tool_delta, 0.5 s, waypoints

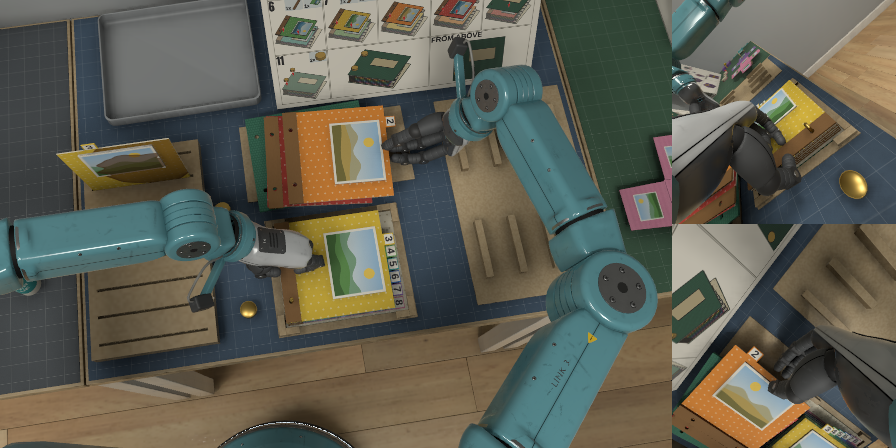R 91 938 414, -88 46 -8, 46 89 6, 15, tips 15 32 124, 22 62 126, 4 62 125. L -69 954 223, 1 100 -5, -99 0 -14, 9, tips 17 -29 107, 18 -62 108, 6 -45 64. Base. Camera 979, 0 95 30, 100 0 0

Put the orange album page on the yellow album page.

R500500500500500500499t500500499i500499499m500500500 L500500500500500500514t499509500i499490500m500501508
